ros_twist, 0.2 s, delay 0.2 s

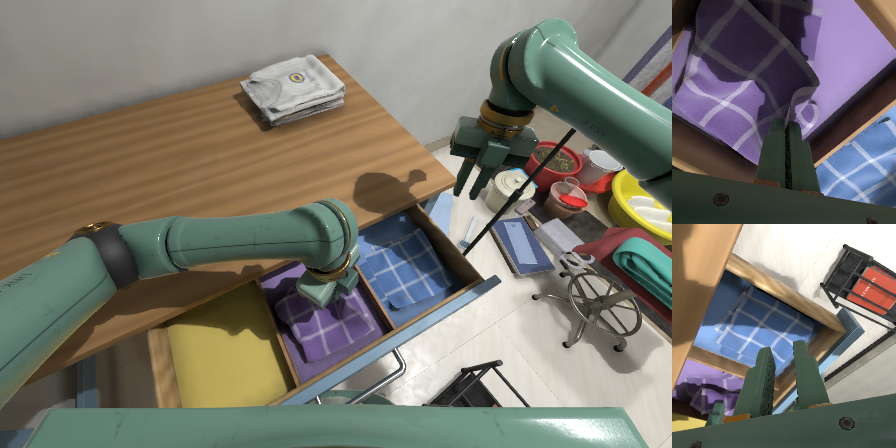R 493 -238 891, -20 6 -98, -29 -96 0, 18. L 344 2 772, -3 -8 -100, 82 -57 2, 2. Base. Head 0 57. Camera 172 0 1275, 54 0 -84, 0 -100 0

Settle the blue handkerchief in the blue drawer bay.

right_twist: {linear: {x: 0.000, y: 0.000, z: 0.000}, angular: {x: 0.00, y: 0.00, z: 0.00}}
right_gripper: {position: 0.018}
left_twist: {linear: {x: -0.028, y: 0.039, z: 0.030}, angular: {x: -0.16, y: 0.08, z: 0.64}}
left_gripper: {position: 0.001}
cmd_vel: {linear: {x: 0.000, y: 0.000}, angular: {z: 0.00}}
head: {pan: 0.00, tilt: 0.00}
